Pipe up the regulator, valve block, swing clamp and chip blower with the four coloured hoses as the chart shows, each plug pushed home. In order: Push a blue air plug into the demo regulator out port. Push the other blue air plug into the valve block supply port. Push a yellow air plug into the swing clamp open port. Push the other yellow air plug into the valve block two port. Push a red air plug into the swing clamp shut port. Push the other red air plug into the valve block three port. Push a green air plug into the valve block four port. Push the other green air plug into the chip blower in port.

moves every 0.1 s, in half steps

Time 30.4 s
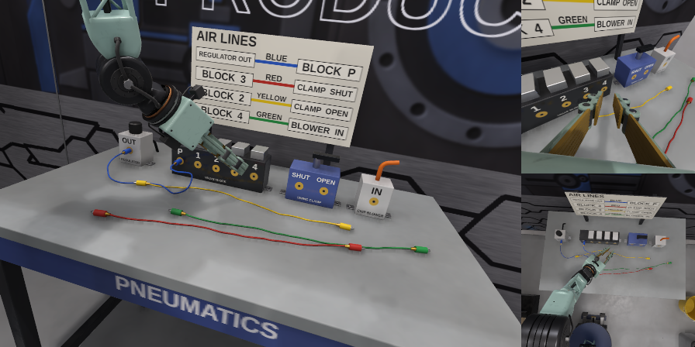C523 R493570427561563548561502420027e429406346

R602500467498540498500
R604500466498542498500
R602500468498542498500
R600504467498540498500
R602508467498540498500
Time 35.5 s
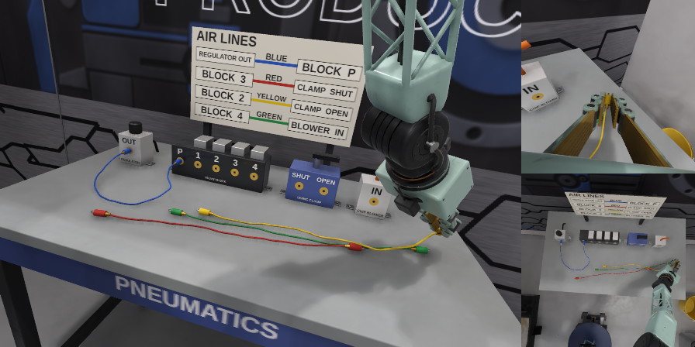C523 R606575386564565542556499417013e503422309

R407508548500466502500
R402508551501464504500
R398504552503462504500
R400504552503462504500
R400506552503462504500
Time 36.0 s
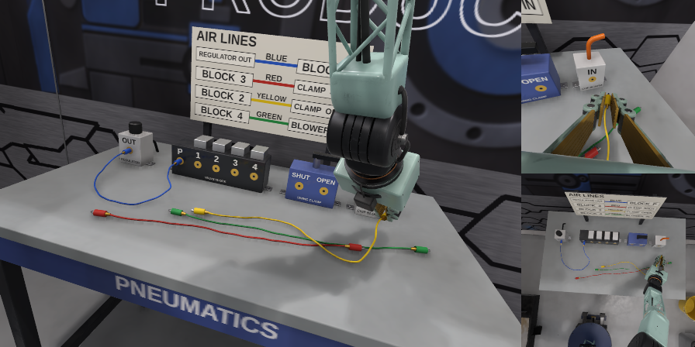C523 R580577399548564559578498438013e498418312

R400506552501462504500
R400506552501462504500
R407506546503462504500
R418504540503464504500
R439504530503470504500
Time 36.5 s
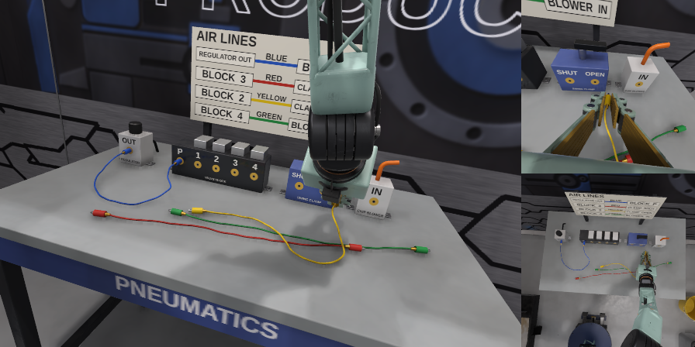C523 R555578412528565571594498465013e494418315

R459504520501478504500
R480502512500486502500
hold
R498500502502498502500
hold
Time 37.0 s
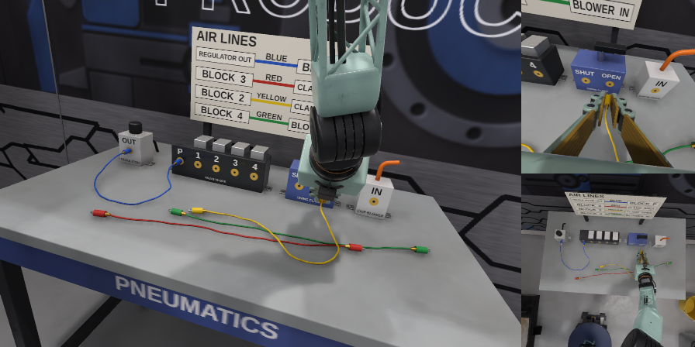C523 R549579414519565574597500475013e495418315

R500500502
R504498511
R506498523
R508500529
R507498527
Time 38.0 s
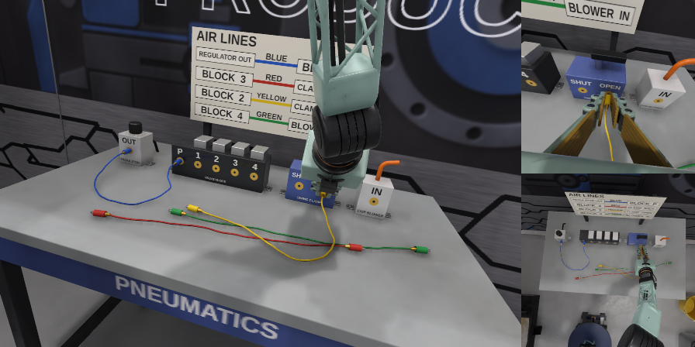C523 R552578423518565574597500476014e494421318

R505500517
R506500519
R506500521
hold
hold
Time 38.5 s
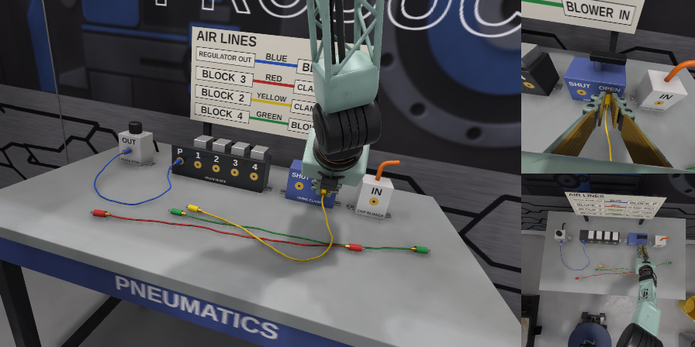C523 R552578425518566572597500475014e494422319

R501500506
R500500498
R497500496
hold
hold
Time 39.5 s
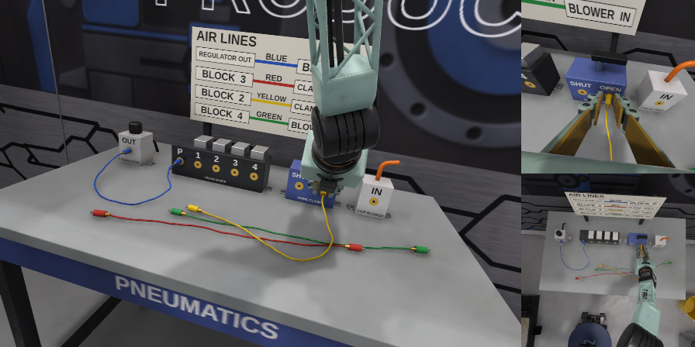C523 R552578424519565574597500476027e494422319

hold
hold
hold
R495480485
R488464470500496500500
R475460464500486500500
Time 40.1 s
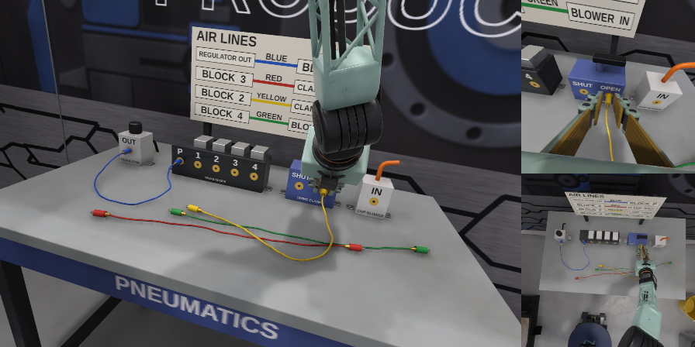C523 R550574421518564574597499477027e494418316

R460474471498476502500
R443484478498466502500
R432488482500460502500
R426498486500458502500
R424500488498458502500
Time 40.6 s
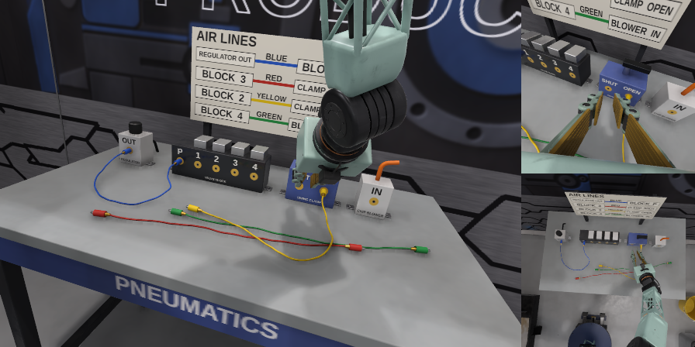C523 R535570415497565576600498505027e495413310

R424500488499458504500
R425502490499458504500
R427504489499456504500
R425502490498456502500
R427502489498458502500
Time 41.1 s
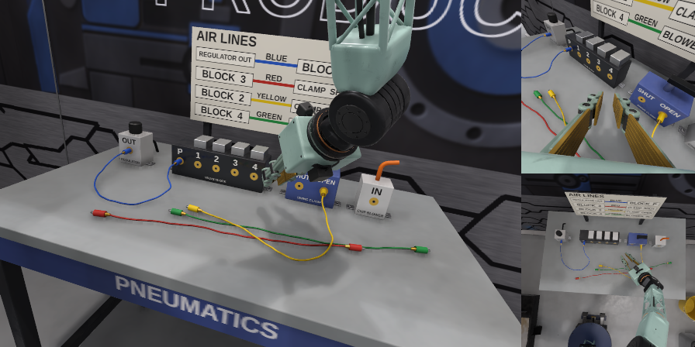C523 R515570412470566569591498541027e495414311

R425502490501458504500
R427506489501458504500
R426510487498458502500
R425516490498458502500
R427524489498458502500
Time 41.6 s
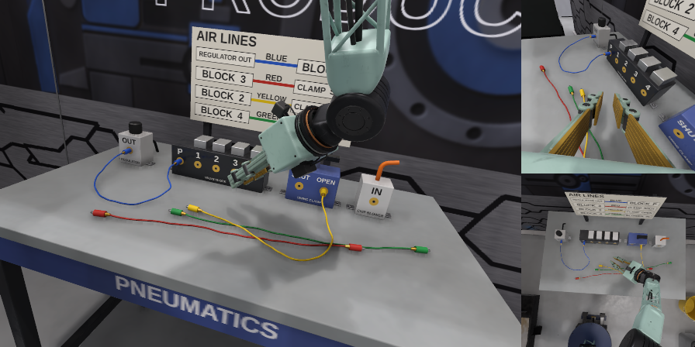C523 R495571409447566553570499571027e493418317

R429530489498458502500
R427530489498460502500
R433530490500460502500
R446526492500462502500
R462518493498472500500
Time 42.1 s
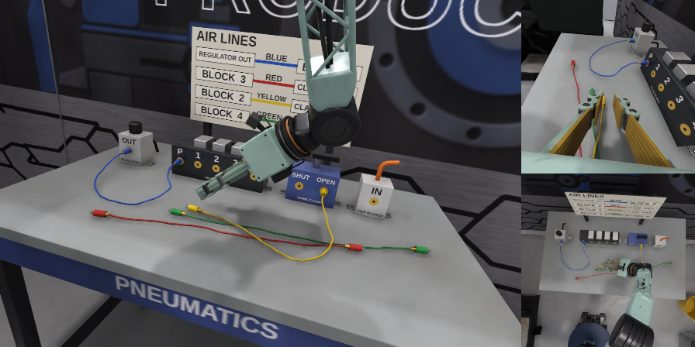C523 R477579406431566530539499592027e489428327

R475512497498482500500
hold
hold
R500500500
hold
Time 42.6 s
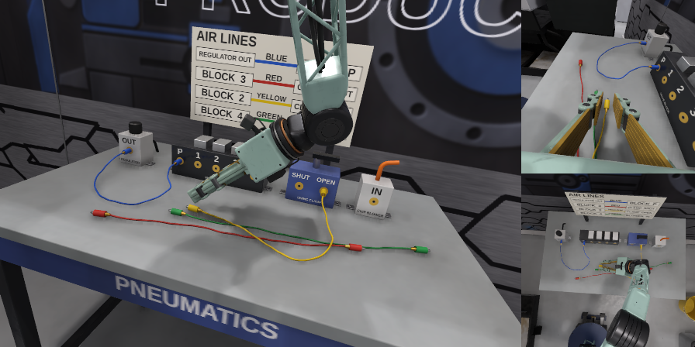C523 R474580406429566524532500595027e488431330

hold
hold
R498516500500498500500
R496530503
R496538503500498500500
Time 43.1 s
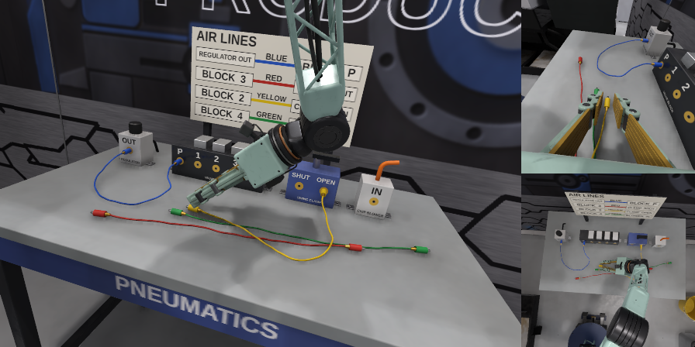C523 R473585406428566523531500595027e489434331

R496532501
R498522500
R498514500
R500506500
hold
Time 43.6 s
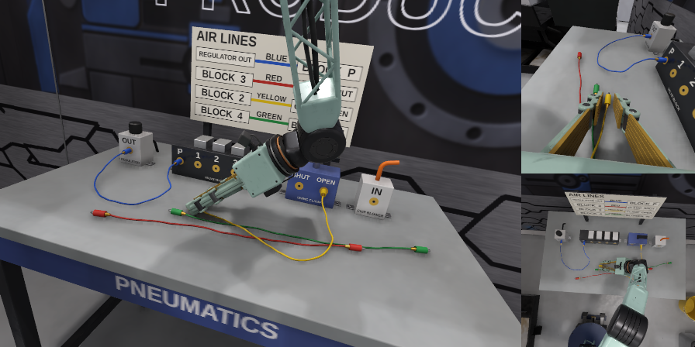C523 R473589406428566523530500595027e489438333

R500500500
R500500500500500500473
hold
hold
hold
hold
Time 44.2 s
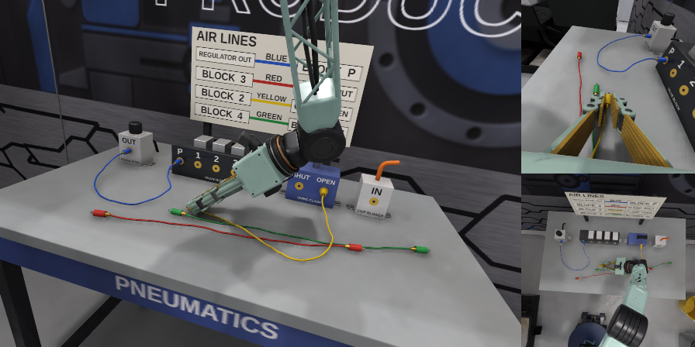C523 R473589406428566523531500595014e489438333

hold
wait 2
R498464502500504500500
R499432504500510500500
R500428510500520498500
R497448519500530500500
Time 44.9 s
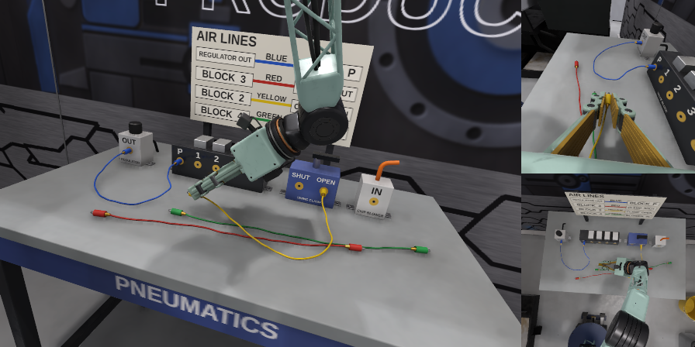C523 R473578408431567529539500592014e487427329

R496466523501534504500
R499478525500536502500
R499490527500536500500
R499496527502538500500
R499500527502538500500
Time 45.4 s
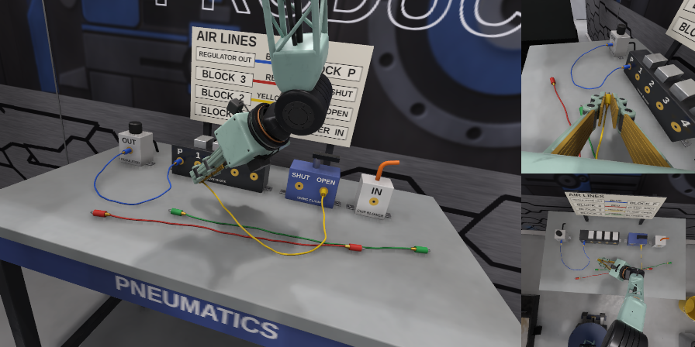C523 R472573415444566551567501574014e482416325

R499500527502538498500
R499500527500538498500
R497500525500538498500
R497500525500538498500
R497500525500538498500
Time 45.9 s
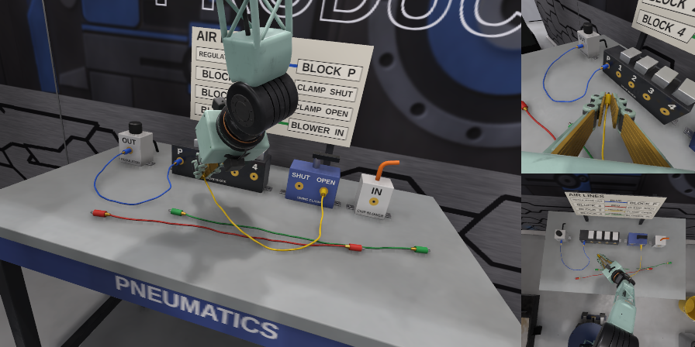C523 R472573422465565567589500546014e474410327

R499502527500540498500
R499506527500540498500
R497508527500538498500
R497510527500538498500
R497514527500540498500
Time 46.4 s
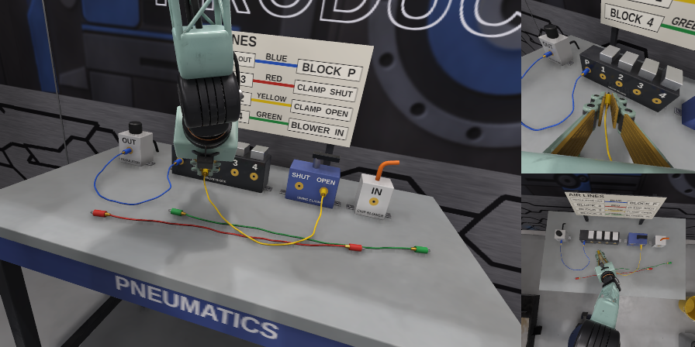C523 R471575429490565575599502512014e461408333

R497514527499540496500
R497514525499540496500
R498512521499538496500
R497510515499528496500
R498506511499520496500
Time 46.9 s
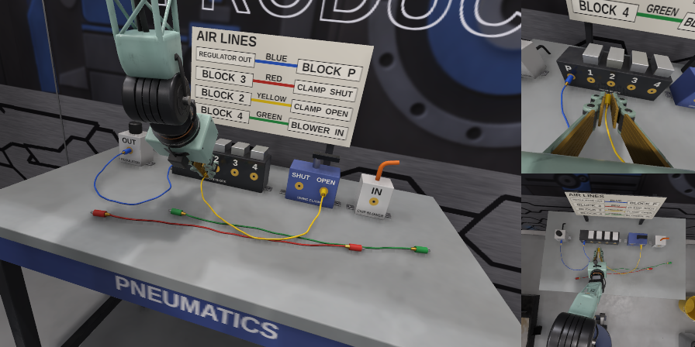C523 R471578434514566574598501480014e446409342

hold
hold
hold
hold
hold
hold
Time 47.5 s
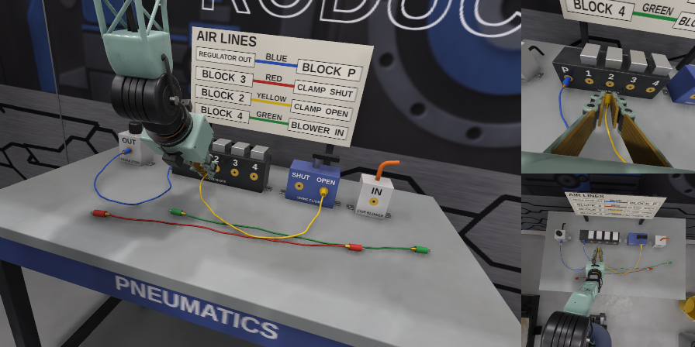C523 R471579435518566573597500476014e443410343

R503500514
R507500525
R507502527
R506498523
R506498519
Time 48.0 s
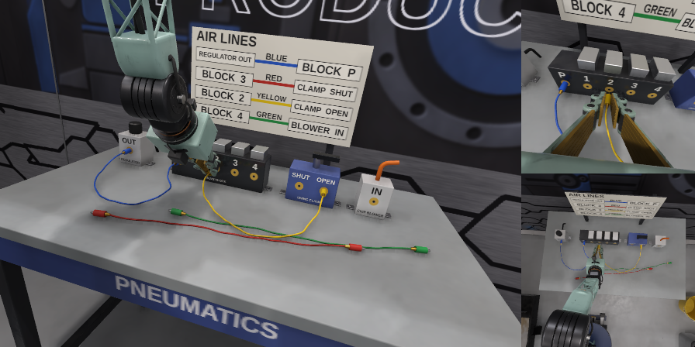C523 R472579440518566573597500476014e443411344

R503500516
R503498514
R503498514
R503498516
R505498517
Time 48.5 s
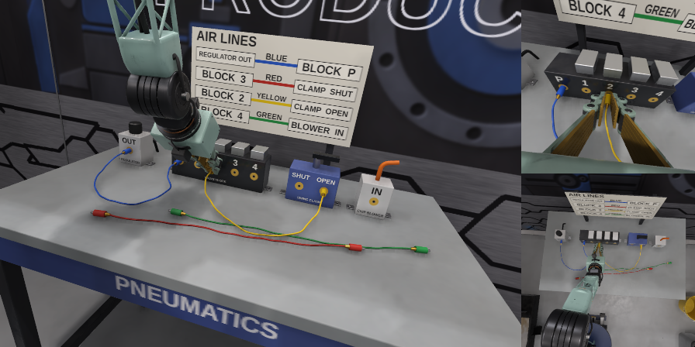C523 R473579443518567572597500476014e443412345

R506500519
R506500521
hold
hold
R501498504
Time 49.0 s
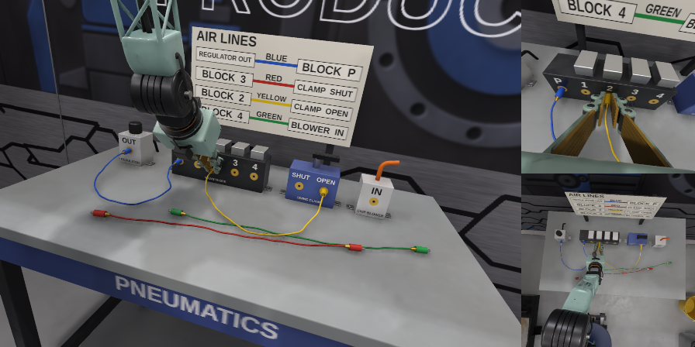C523 R473579445518567572597500476014e443412345

R499498496
hold
hold
R497500496498500500513
R497500496
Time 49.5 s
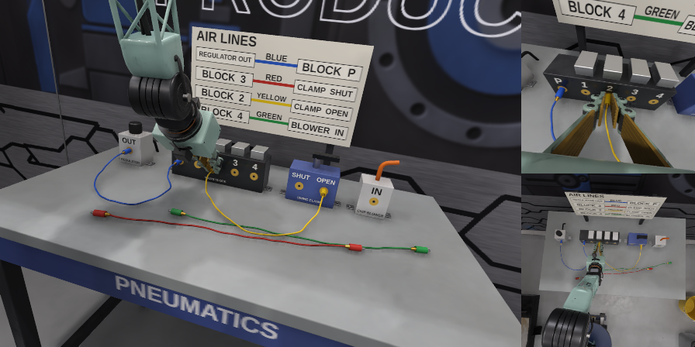C523 R473579444518566573597500476014e443412345

hold
hold
hold
hold
R499480484500502500500
R498464468500504500500
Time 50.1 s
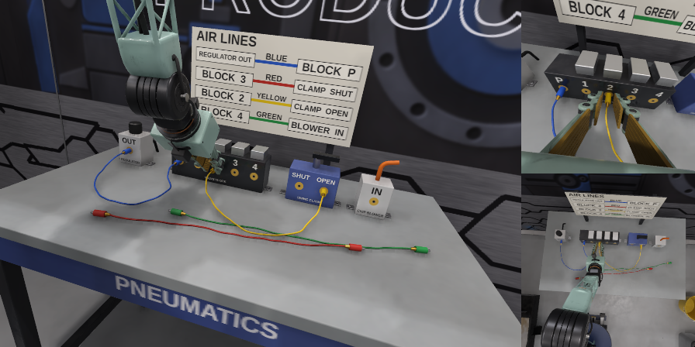C523 R473577443519566573597500475027e443410344

R512460455500512500500
R534474453500524500500
R558482450500532500500
R573490445500536500500
R584498448498540498500
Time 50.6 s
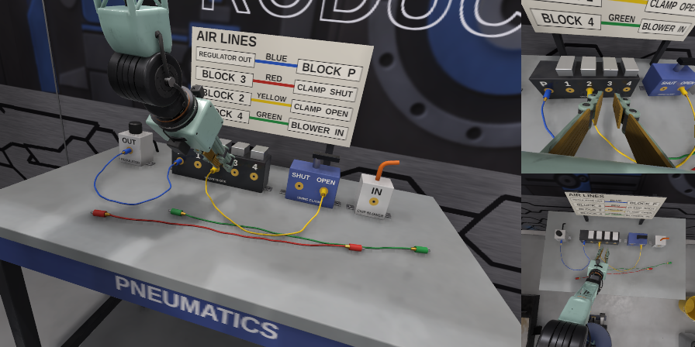C523 R484570429533565568589501455027e442402338

R584500449498542498500
R584500449498542498500
R586500449497542496500
R584502449497540496500
R584502449497542496500
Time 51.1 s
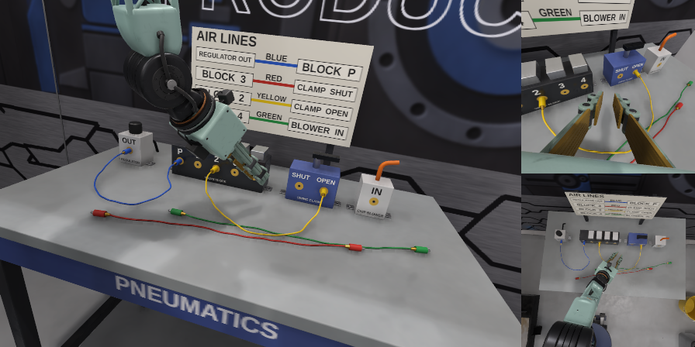C523 R507570415554566552568502427027e446402337

R586500449499542496500
R582500452499542496500
R584504449497542496500
R584510449497542496500
R582516450497542496500
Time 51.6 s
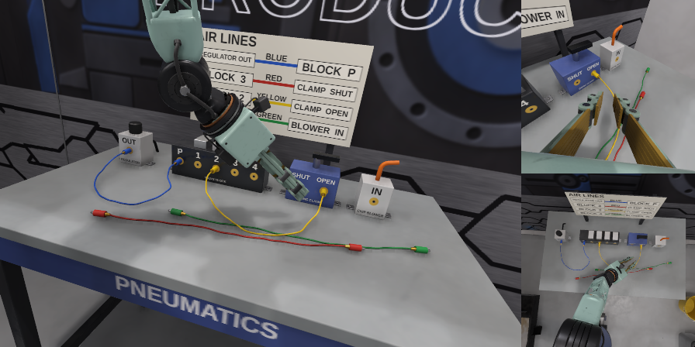C523 R530571401569566529537502407027e452406337

R582522450497540496500
R582528450498540498500
R582532450500540498500
R575528455499540496500
R564526461497536496500
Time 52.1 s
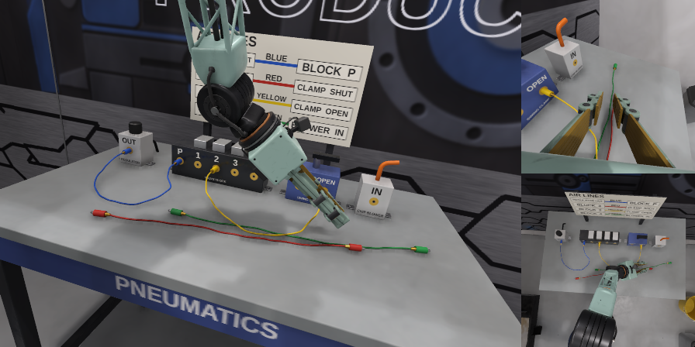C523 R552578388575566502502501400027e462417339

R544518473498528498500
R526512485500518498500
R511504494
R504504497500504498500
hold
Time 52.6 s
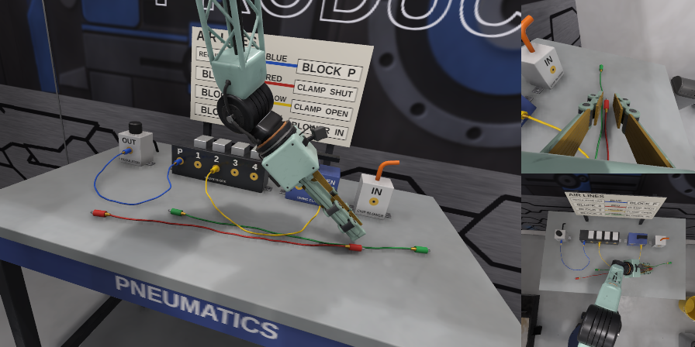C523 R559580384575566490487500401027e466423341

hold
R502514500499490492491
R504528499497484486500
R502532500500488488500
R502524502
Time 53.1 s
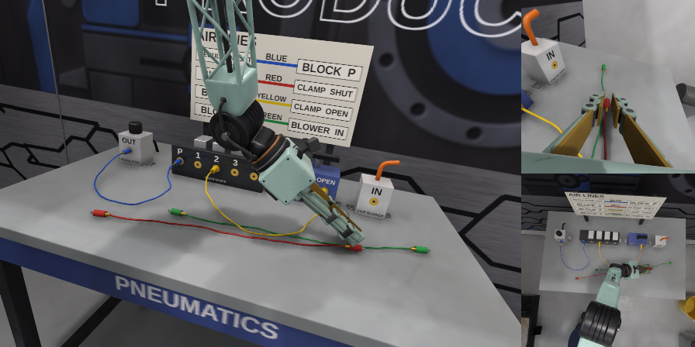C523 R560585384580560495494500400018e467428343

R502518500
R502516500
R502510500
R502508500
hold
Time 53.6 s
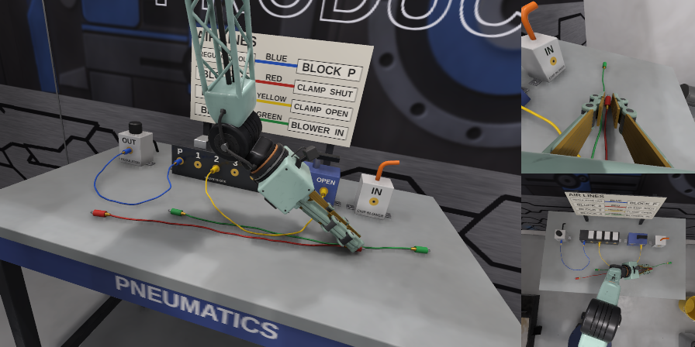C523 R560589384580560496494500400018e468431344

R500502500
hold
R500502500500500500482
hold
hold
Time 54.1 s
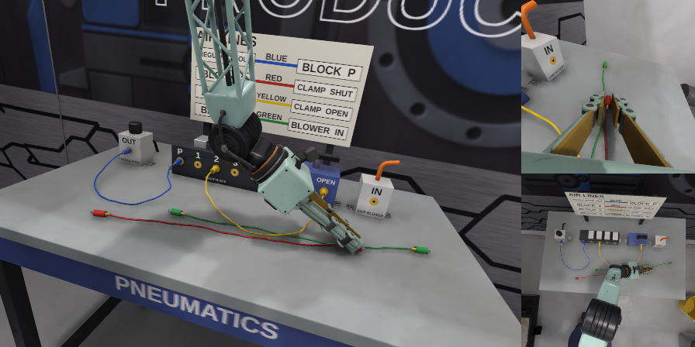C523 R560589384580560496494500400015e468431344

hold
hold
hold
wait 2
R498466502500496502500
R495432507500490502500
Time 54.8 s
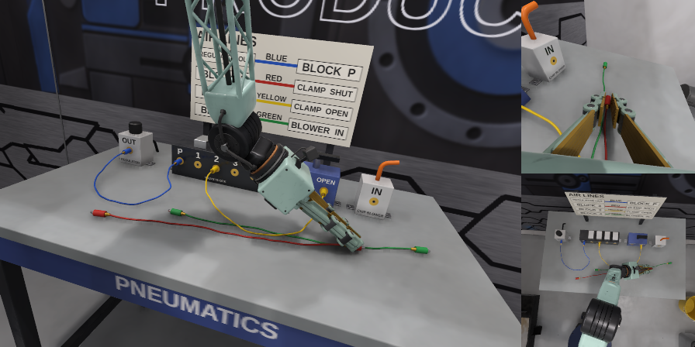C523 R560587384580559497496501400014e467429344

R486426513498480502500
R482446524498470500500
R480468532500464500500
R474480535502462500500
R472492536502460502500
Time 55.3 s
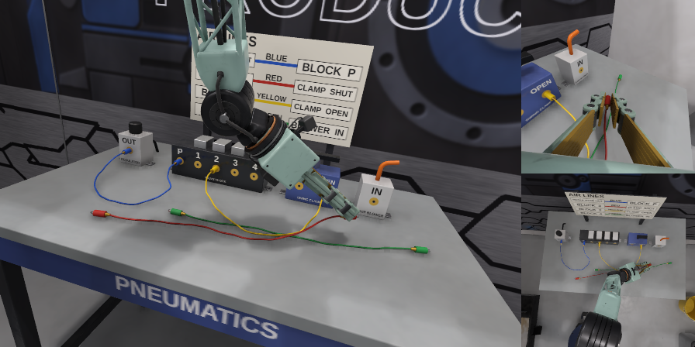C523 R555573391578560518523499403014e465414336

R472496536502460502500
R472500536500460502500
R473502538500460502500
R473500538502460502500
R473500538503458504500
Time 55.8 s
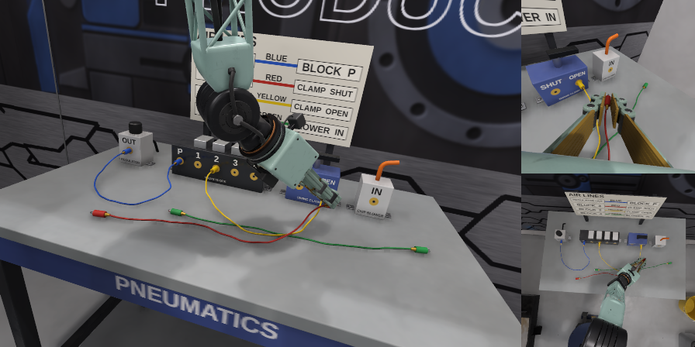C523 R547573401568560543555498416014e469411331

R472502536503458504500
R472504536503458504500
R472508536503458504500
R472512536503458504500
R472514536503456504500
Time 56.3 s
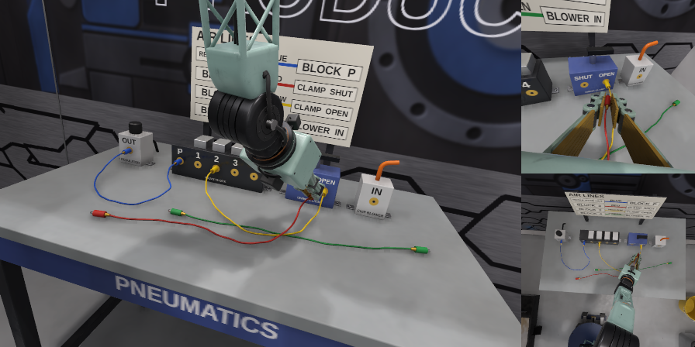C523 R539574410548560564581499441014e476412326

R472516536502456502500
R475516531502458502500
R479514526503462504500
R487510519503470504500
R492506510501478504500
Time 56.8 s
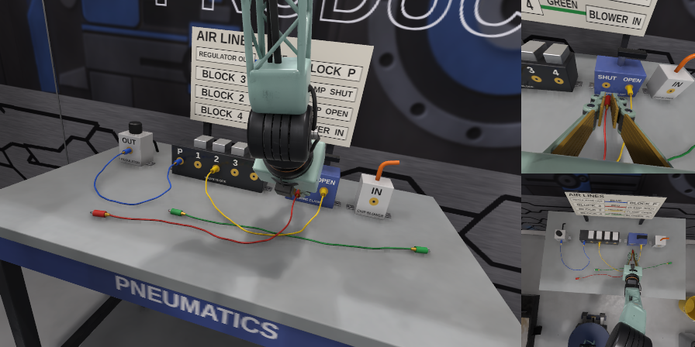C523 R533578418524560576595499470014e485417323

R497502505
hold
R500500502502498500500
hold
hold
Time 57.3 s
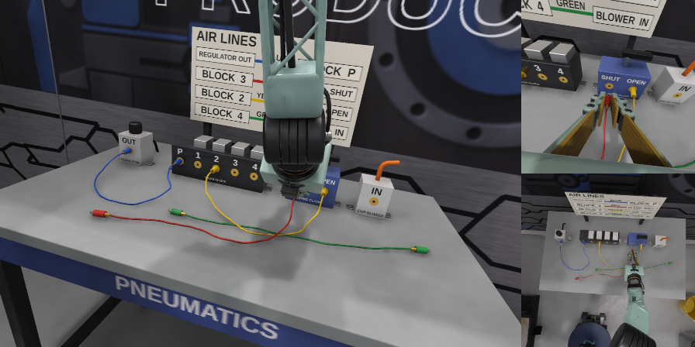C523 R533578419520560578597500475014e488418322

hold
R502500512
R507500525
R508500529
R507500525
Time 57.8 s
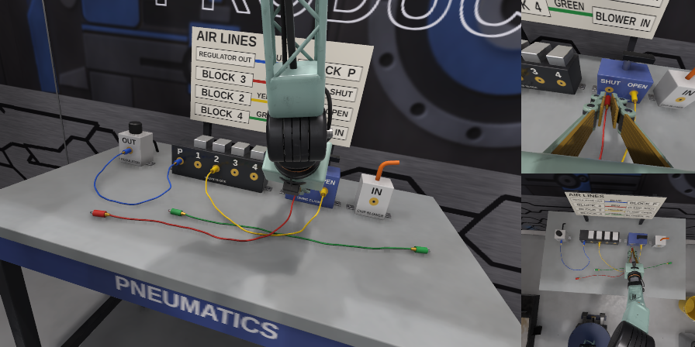C523 R534578423519560578597500476014e487419323

R506498519
R505500513
R504498511
R503500514
R503500516
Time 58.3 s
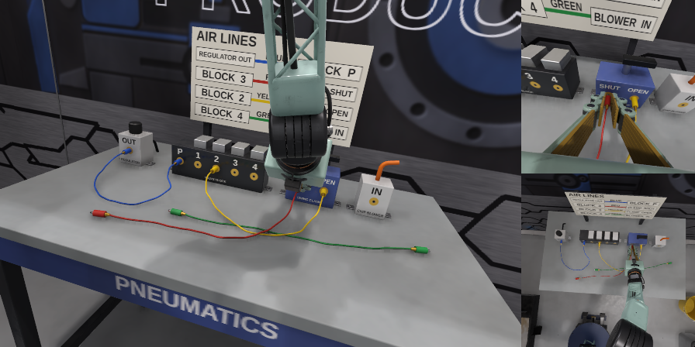C523 R535578427519560577597500475014e487420324

R503500518
R505500517
R506500519
hold
hold
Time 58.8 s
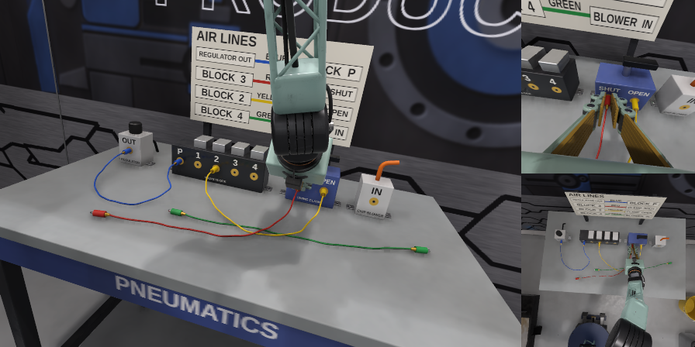C523 R535578429519561577597500476014e486420325

R501500504
R499500496
R497500494
hold
hold
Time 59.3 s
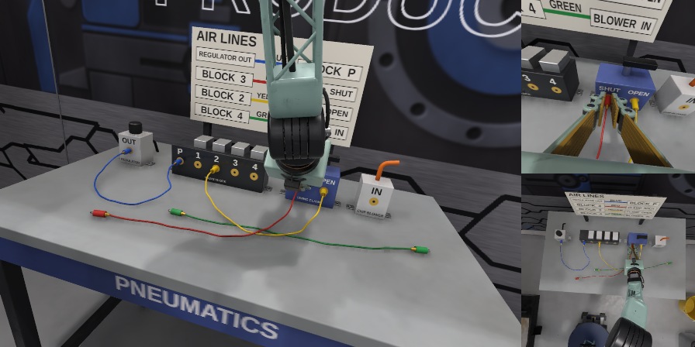C523 R535578429520559578597500475014e486421325

R497500496498500500513
hold
hold
hold
R500498500
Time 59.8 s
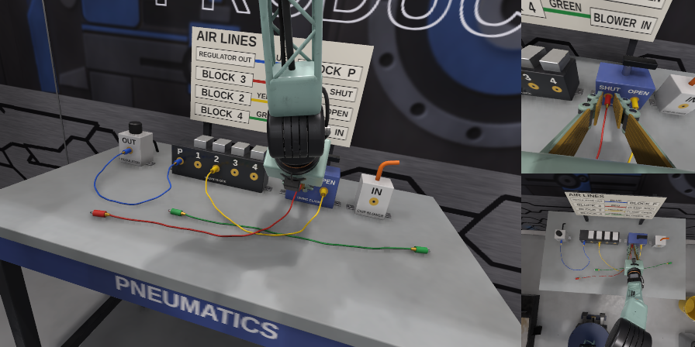C523 R535578428520560578597500475027e486421325

hold
hold
hold
R495482483
R488464468500496500500
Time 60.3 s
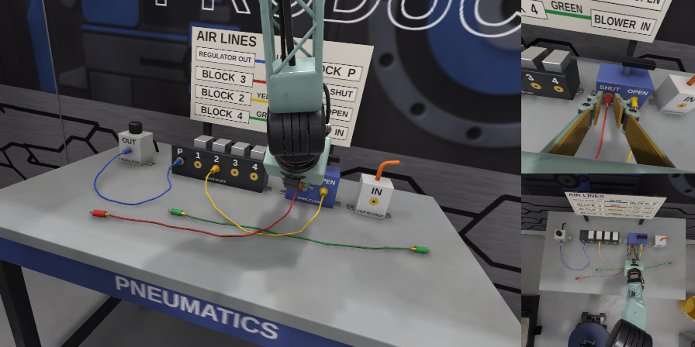C523 R534576426520560578597500475027e486419324

R473460462500486500500
R457474467498476502500
R440484471498468502500
R425488471498462502500
R420496474498460502500
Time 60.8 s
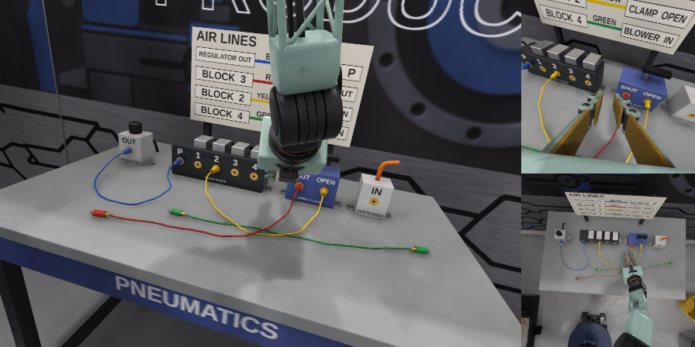C523 R519569417501561579600499499027e486410317

R418500477498460502500
R419502479498460502500
R421504478497458505500
R421502478497458505500
R421502478498458502500
